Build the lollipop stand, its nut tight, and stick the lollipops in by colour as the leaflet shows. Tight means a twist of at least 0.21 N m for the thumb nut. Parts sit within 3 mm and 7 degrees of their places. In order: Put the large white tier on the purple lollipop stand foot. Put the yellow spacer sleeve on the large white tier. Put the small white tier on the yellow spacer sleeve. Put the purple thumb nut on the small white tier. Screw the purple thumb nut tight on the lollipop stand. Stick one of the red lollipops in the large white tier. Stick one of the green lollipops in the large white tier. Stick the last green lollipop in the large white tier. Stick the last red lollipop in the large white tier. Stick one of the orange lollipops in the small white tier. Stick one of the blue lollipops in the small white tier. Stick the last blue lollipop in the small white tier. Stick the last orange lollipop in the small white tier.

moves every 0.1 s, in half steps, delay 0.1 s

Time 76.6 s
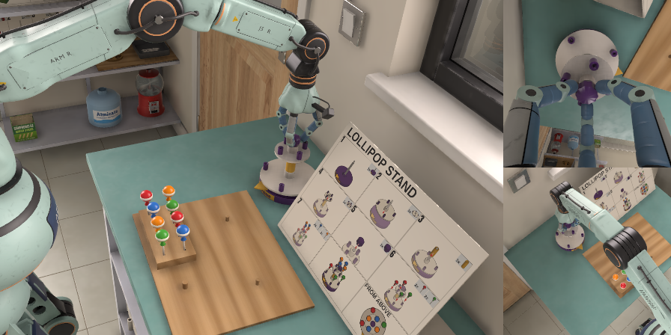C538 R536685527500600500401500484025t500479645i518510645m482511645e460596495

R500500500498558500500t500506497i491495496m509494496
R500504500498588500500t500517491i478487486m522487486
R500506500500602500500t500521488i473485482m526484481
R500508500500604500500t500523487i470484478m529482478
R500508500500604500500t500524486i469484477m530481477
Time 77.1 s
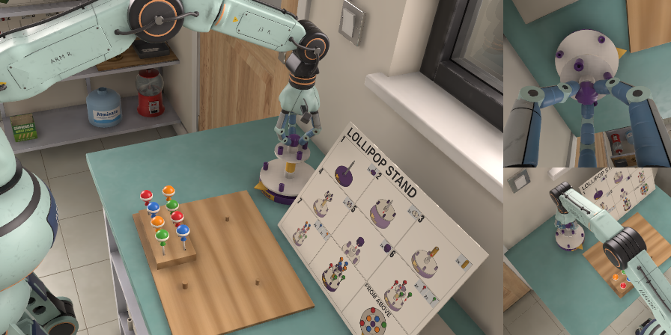C538 R536686527500600500419500558022t500481644i517508644m483510644e460597495

R500508500500604500500
R500508500500604500500
R500508500500604500500i469485478
R500508500500604500500
R500508500500606502500
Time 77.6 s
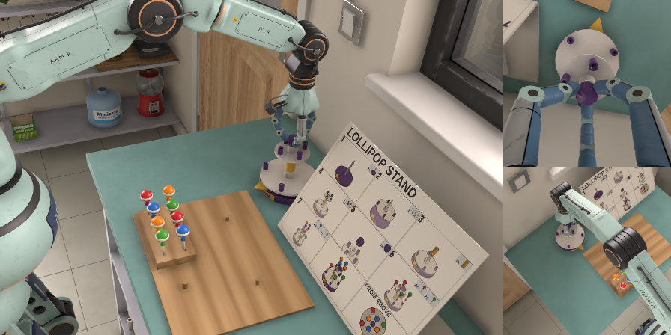C538 R536686527501600500505500600022t500481644i517508644m483510644e460597495

R500508500500604502500
R500508500500604500500
R500508500498604500500
R500508500500606502500
R500508498500604500500t500523487i468485477
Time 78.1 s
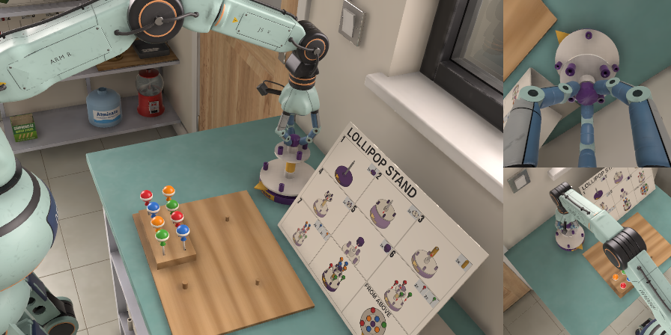C538 R537686527500600500586500551022t500481644i517508644m483510644e460597495

R500508498500604500500
R500508500500606500500
R500508500500604502500
R500508500500604502500
R500506500500606500500i467487477
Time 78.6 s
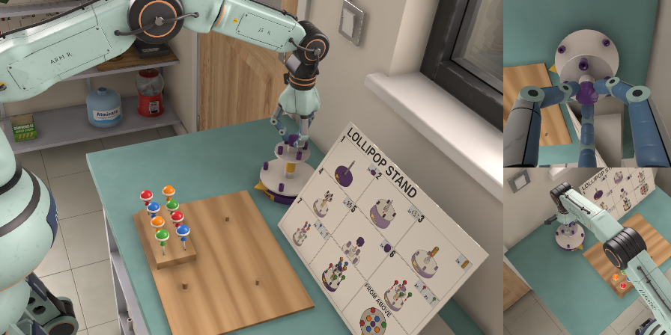C538 R537686527500600500590500457022t500481644i518507644m484511644e460597495

R500508500498606500500
R500508500498606500500
R502502500500496500500i465490477m527478478
hold
hold
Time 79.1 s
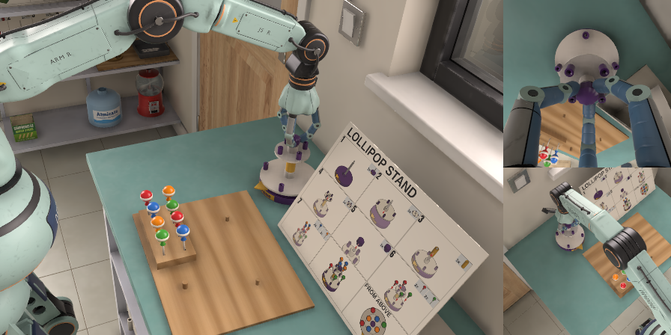C538 R537686527500600500568500426022t500481644i517508644m483510644e460597495

R500502500
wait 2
R500504500
R500506500500504500500
R500506500500514500500
R500506500500524500500
R500506500500530500500i466490477m529479477
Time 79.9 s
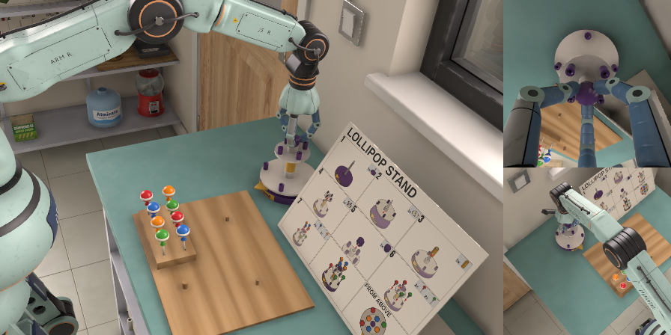C538 R537686527500600500563500422022t500481644i517508644m484510644e460597496

R500506500500532500500
R500506500500528500500
R502506500500520502500i464492476m527477476
R502506500500514502500
R500500500500498500500i463493476m526476476
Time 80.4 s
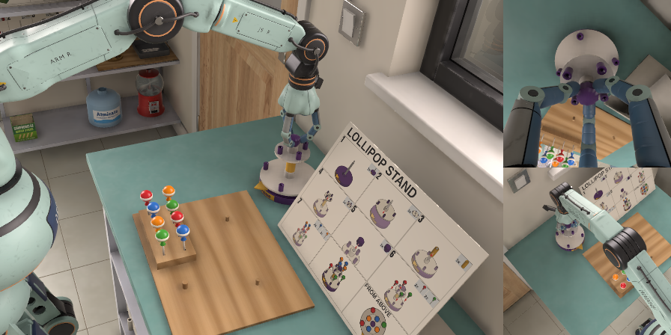C538 R536686527500600500544500410022t500481644i518506644m485512644e460598496

hold
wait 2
Rt501522487i463494476m526475476
Rt500517491i470492482m523483484
Rt500506498i489498496m508493496
Rt500499500i501500500m499500500
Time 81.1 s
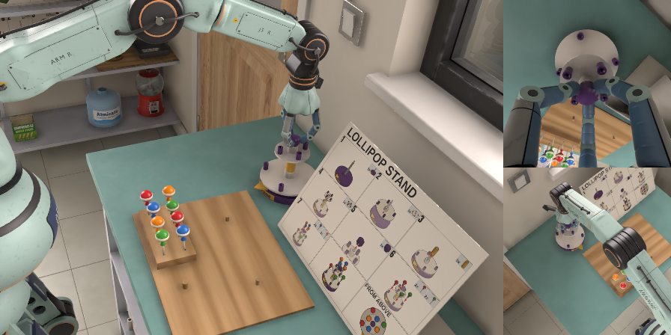C538 R536686527500600500546500411023t500481644i518507644m485512644e460597496

Rt500497500i502502500m497501500
Rt500497500i502502500m497501500
Rt500498500
hold
Rt500498500i502502500m497501500
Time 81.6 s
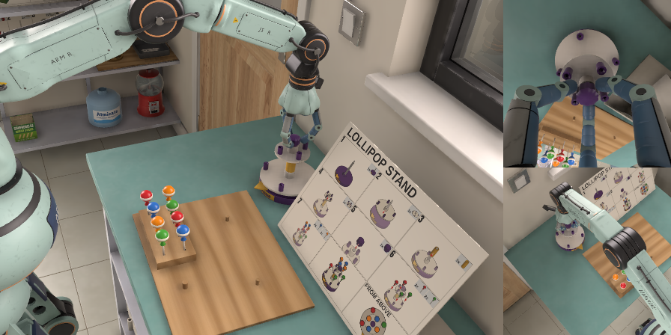C538 R536686527500600500546500411030t500477645i522509645m481514645e460597496

R500498500t500497501i502504501m496501501
R500490500t500496501i503504501m495501501
R500480500t500497501i502504501m496500501
R500476500t500497501m497500501
R500474500i501502501
R500474500
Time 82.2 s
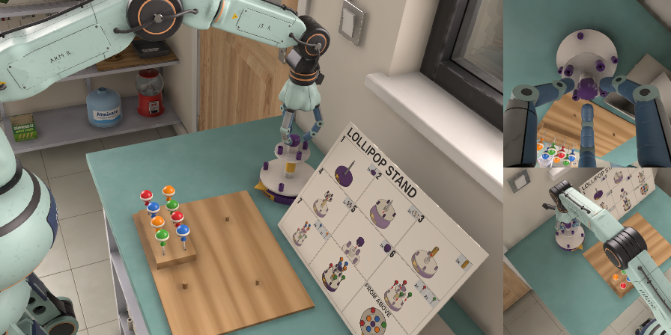C538 R536682527500600500546500411040t500472646i524514646m476514646e459595495

R500474502
R496476515504496499500
R490480530510490498500
R481494549516482498500
R472508569522476497500
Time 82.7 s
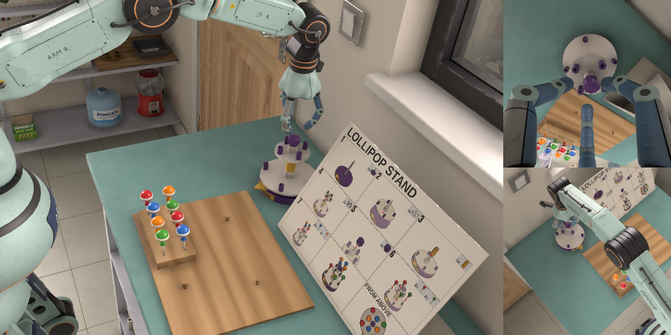C538 R535676532501600505550504414041t500471646i525515647m475514646e457591496

R463516589527472494500
R457518602531468491500
R450520607532468487500
R442520608536470482500
R433518605535472476500
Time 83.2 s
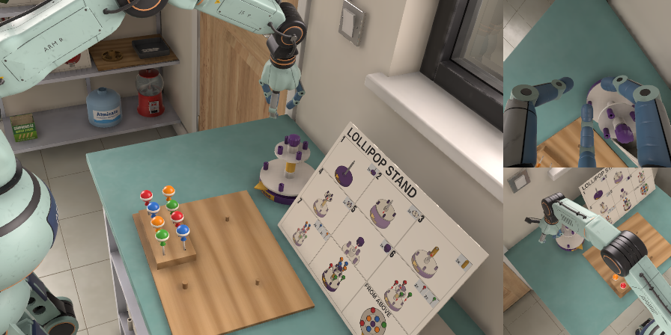C538 R524680559505595531573518434042t500471646i525515647m475514646e450584502

R428518596530474469500
R425524566519480463500
R422532530504488459500
R421540484486494460500
R421542447472498464500
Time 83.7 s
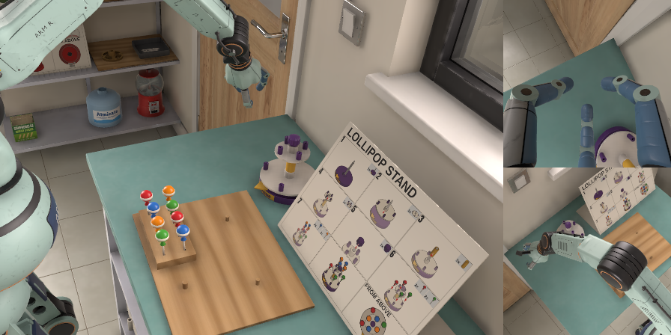C538 R504687576526584547587500451042t500471646i525515647m475514646e437573508

R444530450476498477500
R476514475
R497506492498500498500
R499504496
hold
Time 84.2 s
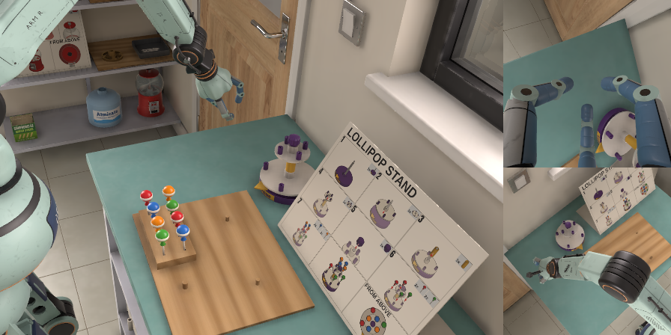C538 R496692568538585536587481454042t500471646i525515647m475514646e433570509

hold
hold
R490504487495500495500t500502499i496498499m503498499
R478508475488498490500t500512496i484491494m515491494
R467510458482498489500t500504499i495497498m505497498
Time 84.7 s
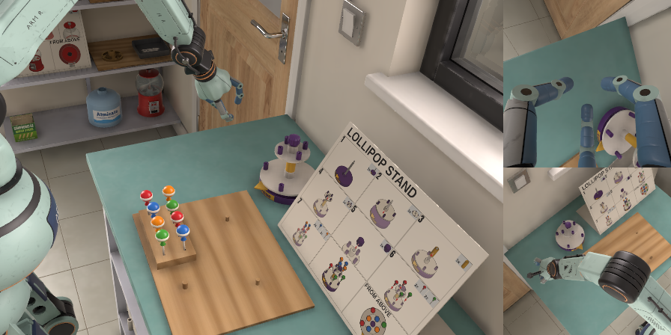C538 R494693566540585534586478454038t500472646i523514646m477513646e431569509

R461514441474498488500t500513495i484490492m516491492
R452514422466498487500t500496503i506503504m494504504
R446516409462498488500i508504504
R443512402458498492500m490506505
R442508398455500497500
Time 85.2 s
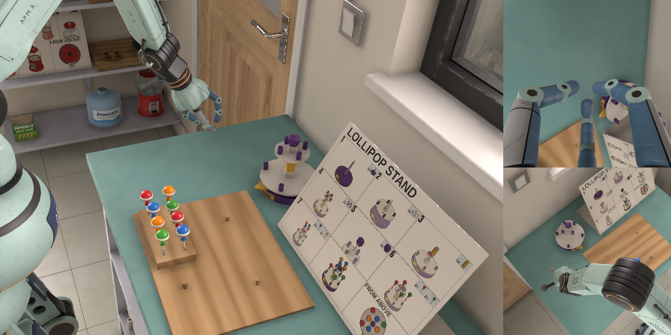C538 R482696546549586511584457466030t500476646i519511646m481511646e425564509

R440504396453498499500
R440502396454498503500
R438496398456498505500
R438492398457498509500
R441490406457500511500
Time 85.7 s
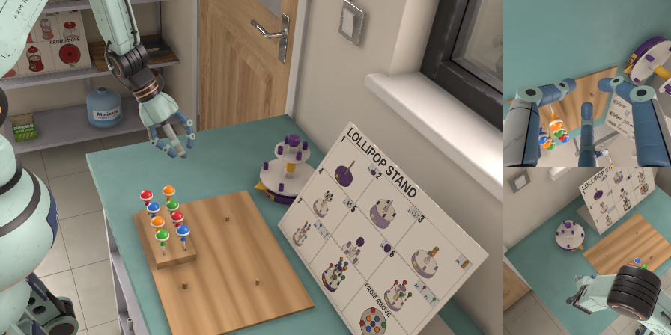C538 R465695517548585477585449489034t500475647i522512646m478513647e419560508

R444488411459500510500
R452488424467500511500
R462494435473500510500
R476506449481500507500
R491516465487500506500
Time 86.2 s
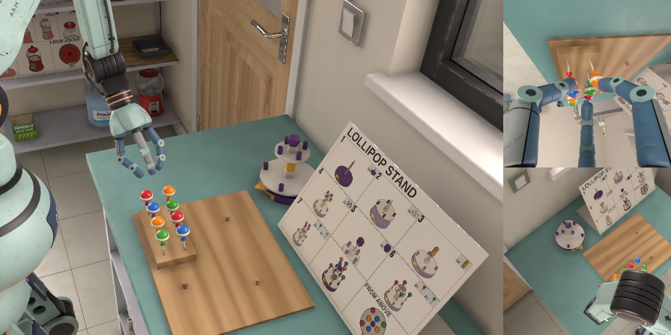C538 R451693495541578452590456505034t500475647i522512646m478513647e418559509

R499512482
hold
hold
hold
R500516488
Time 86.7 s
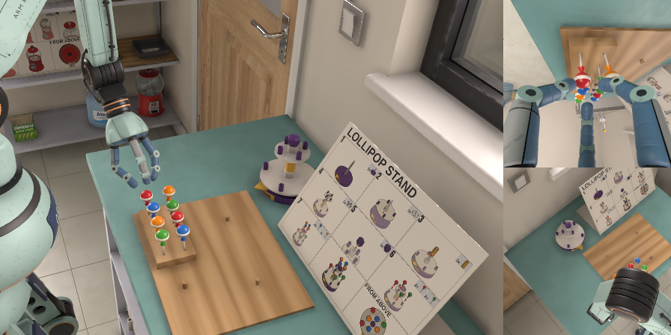C538 R451695492539577449591458506034t500475647i522512646m478513647e419561510

R502532475
R507534477
R508528485
R505514491
R502504498
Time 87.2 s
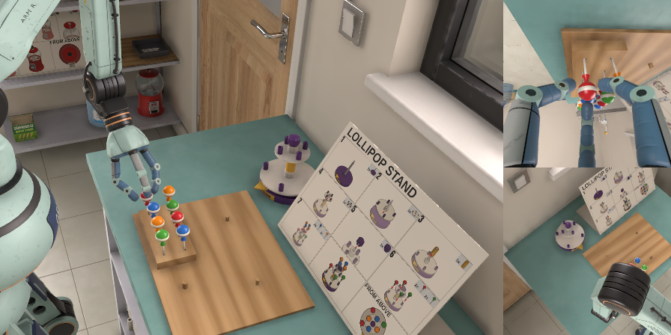C538 R452702487539577449591458506034t500475647i522512646m478513647e426567512

hold
hold
Rt500506500i496498500m504497500
hold
Rt500505500i496498500m505497500
Rt500502499i498499499m503499499
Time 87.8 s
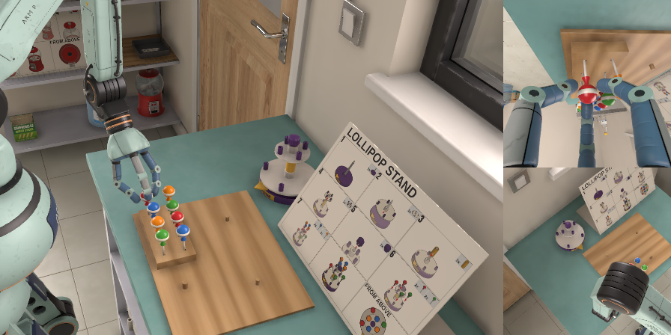C538 R452702487539577449591458506026t500480647i519511647m481511647e426567512

Rt500508496i490495495m510494495
Rt500514493i483491491m517490490
R500496500t500515493i481489490m519489489
R500482500t500515493i481489489m520489489
R500464500t500515493i480489489
